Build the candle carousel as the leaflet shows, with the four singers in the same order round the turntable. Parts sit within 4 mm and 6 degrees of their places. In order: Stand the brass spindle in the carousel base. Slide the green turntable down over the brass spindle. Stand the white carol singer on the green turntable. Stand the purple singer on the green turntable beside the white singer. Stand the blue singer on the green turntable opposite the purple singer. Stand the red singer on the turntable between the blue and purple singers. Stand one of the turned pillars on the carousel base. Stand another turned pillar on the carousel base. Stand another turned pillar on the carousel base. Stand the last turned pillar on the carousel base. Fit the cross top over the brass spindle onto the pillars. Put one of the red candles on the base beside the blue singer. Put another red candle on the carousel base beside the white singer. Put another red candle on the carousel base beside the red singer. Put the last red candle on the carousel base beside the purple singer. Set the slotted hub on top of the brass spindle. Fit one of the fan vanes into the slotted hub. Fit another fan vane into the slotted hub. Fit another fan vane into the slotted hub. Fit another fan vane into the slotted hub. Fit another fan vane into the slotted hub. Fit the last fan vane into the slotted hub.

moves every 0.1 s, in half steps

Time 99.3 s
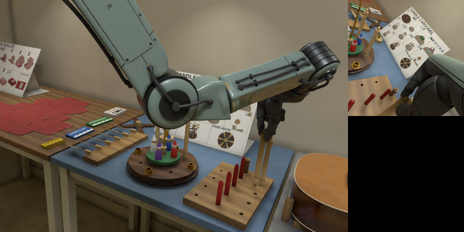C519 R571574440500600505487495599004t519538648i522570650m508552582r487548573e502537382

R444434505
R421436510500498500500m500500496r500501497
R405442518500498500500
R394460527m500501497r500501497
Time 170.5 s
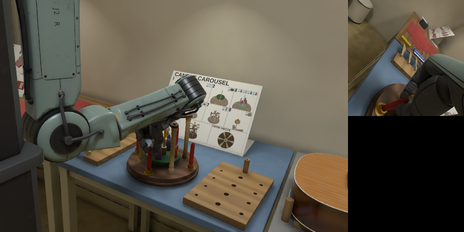C519 R491602455506597522417492555001t520540648i522568650m508554576r487552568e452554374

R500498500t500499500i500500499
Ri500500499
Rt500499500i500501500
Rt500499500i500501500
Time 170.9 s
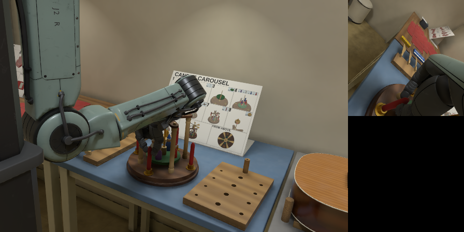C519 R491602455505597522417492555004t519538649i522569650m508554576r487552568e452554374

Rt500497500i500503500
R500498500t500494500i499507500m500500502r500499503
R500486500t500492500i498510500m500497505r500497507
R498468501t500495500m500499508r500497508
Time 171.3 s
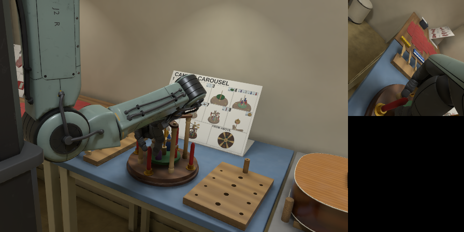C519 R491601455505597522417492555012t519533649i521576650m508553578r487550571e452554374

R501442502500504500500t500499500m500500505r500498507
R504420502498510501500m500500503r500499505
R502404511498520501500m500500503
R497402525498532501500t500501500r500500502
